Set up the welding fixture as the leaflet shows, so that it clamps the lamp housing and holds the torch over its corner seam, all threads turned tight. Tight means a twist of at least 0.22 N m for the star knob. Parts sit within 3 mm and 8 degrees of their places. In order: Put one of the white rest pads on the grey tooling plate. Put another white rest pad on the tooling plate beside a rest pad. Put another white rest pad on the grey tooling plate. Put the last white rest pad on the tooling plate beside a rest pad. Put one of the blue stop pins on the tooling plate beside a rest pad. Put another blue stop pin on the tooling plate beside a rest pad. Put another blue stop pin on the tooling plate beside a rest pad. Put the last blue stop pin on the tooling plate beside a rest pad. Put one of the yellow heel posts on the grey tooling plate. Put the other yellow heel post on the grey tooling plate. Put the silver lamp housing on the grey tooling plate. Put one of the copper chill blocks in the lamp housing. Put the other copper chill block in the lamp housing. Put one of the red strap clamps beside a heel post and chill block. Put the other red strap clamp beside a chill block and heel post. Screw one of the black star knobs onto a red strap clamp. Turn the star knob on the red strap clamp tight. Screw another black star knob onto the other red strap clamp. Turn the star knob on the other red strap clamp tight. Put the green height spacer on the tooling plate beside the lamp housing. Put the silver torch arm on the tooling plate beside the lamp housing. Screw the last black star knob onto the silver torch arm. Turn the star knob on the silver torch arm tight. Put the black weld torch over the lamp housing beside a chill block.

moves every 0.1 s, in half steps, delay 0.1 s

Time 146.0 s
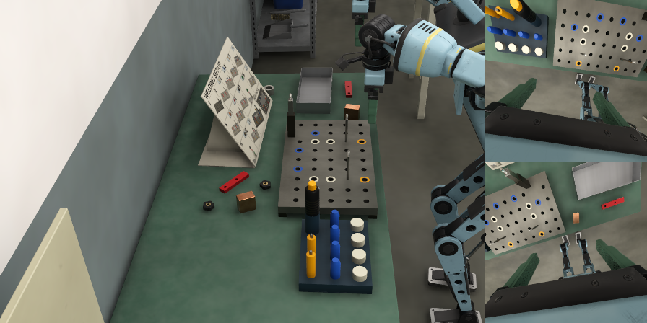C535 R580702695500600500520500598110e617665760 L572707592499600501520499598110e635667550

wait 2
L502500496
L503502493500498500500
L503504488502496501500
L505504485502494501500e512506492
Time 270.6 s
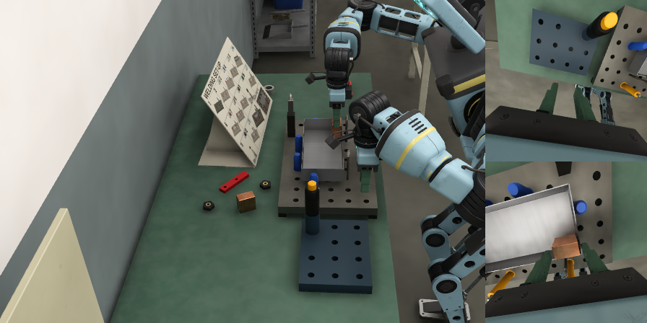C535 R559756663499600500512501599059e587698735 L560730545498600499513502599032e614704495

R472480505500524500500
R463492503500532500500
R463498503500534500513
R470502504500528500500e497496492
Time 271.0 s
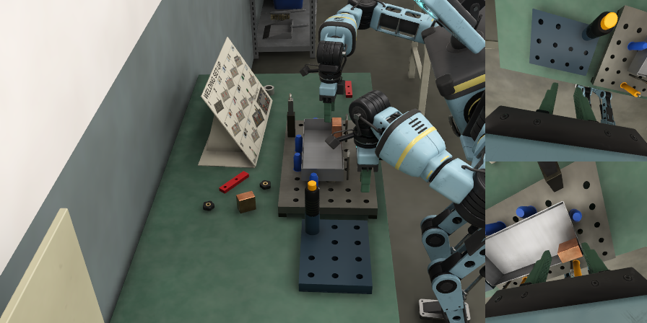C535 R552753664500600500534501594065e586697733 L560730545498600499513502599032e614704495

R479502504500518500500e497496492
R488500501500510500500e498498495
Re500500500
hold
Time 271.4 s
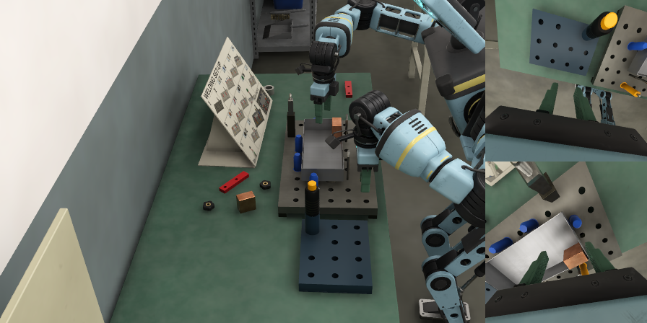C535 R548753664500600500542501591072e586696732 L560730545498600499513502599032e614704495

hold
hold
B502503502
B505508504
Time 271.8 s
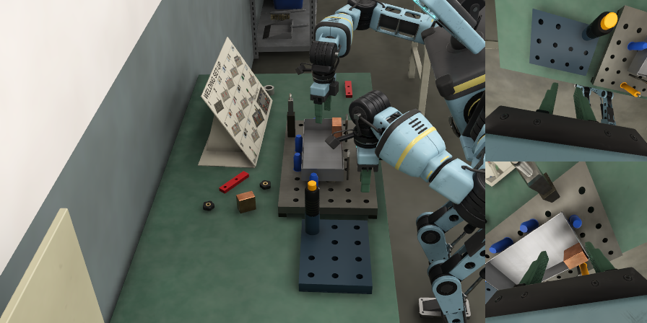C535 R548753664499600499542501591072e585697731 L560730545498600498512502599032e614704495

B508514507
B510519510
B513524513
B515528515
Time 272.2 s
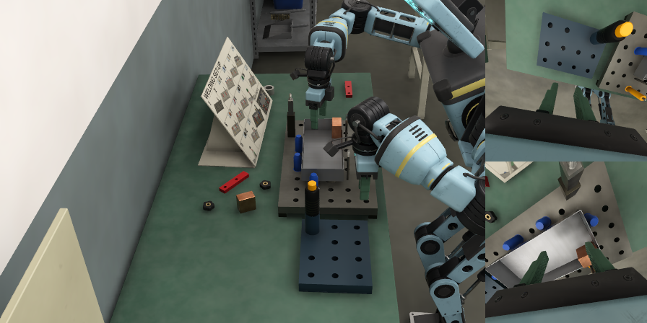C535 R542753653500600499539501592072e577697721 L557730534498600498509502600032e612704486

B517531516
B519533517
B520535518
B519536519
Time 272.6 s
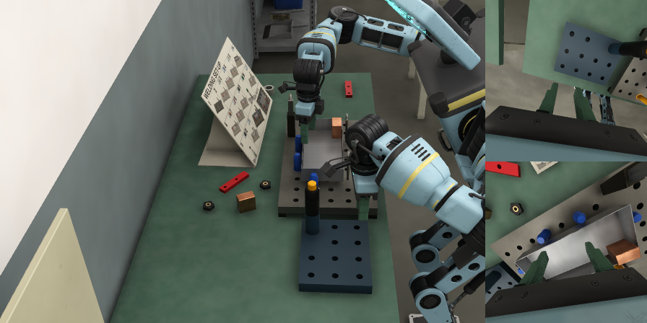C535 R532753632500600499534501594072e563697703 L553730515498600498504502600032e611704470

B519535519
B519534518
B518532517
B515528515
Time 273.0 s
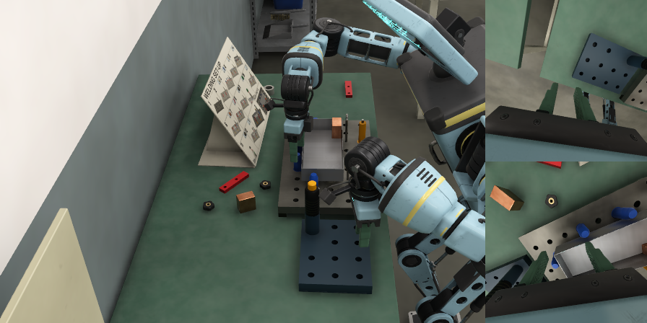C535 R522753610500600500529500596072e550696682 L550730494498600498499501600032e610704452

B513524513
B511520510
B508515508
B506510505
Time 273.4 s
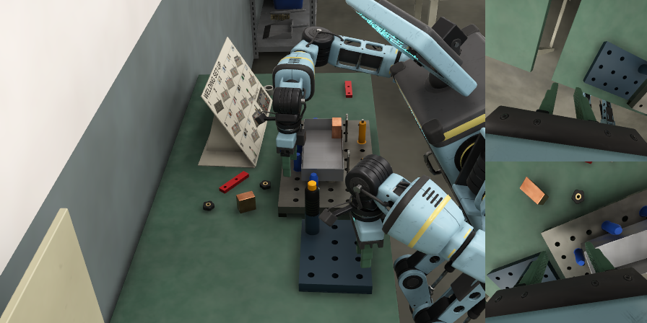C535 R517753596500600500526500597072e542696670 L549731481499600499495501600032e611704442

hold
hold
hold
hold
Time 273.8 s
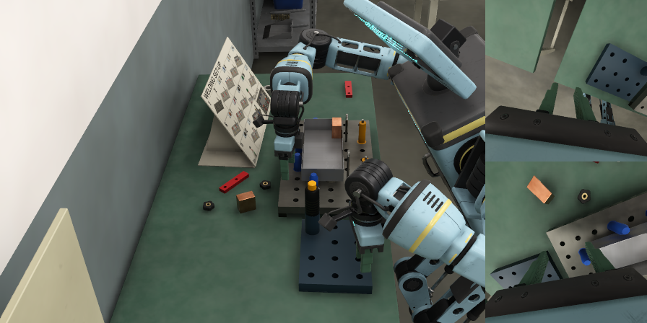C535 R517753596500600499526501597072e541696669 L549730481499600498495502600032e610704441

hold
R487506499500510500500
R474514499500522500500
R461522500500534500500
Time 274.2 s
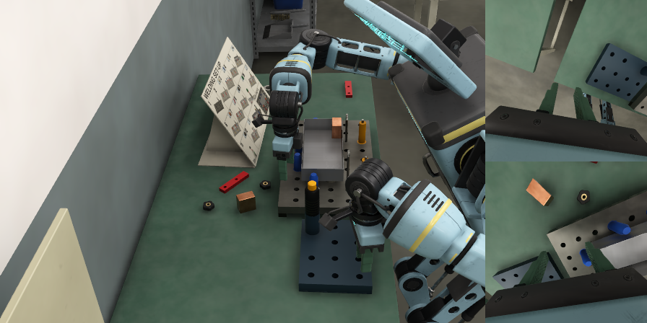C535 R514755595500600499533501594072e541697668 L549730480499600498495502600032e610704441

R448526499500544500500
R442530498500552500500
R440532497500554500500
R439532499500554500500
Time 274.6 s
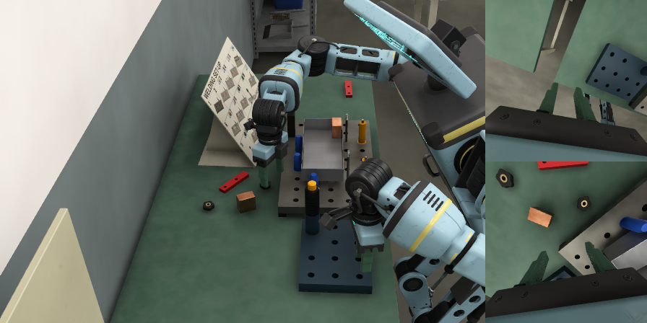C535 R502761595500600499566500575072e539702662 L549730480499600498495502600032e610704441

R440530497500552500500
R442532498502552501500
R445528500501548503500
R457522498499538502500
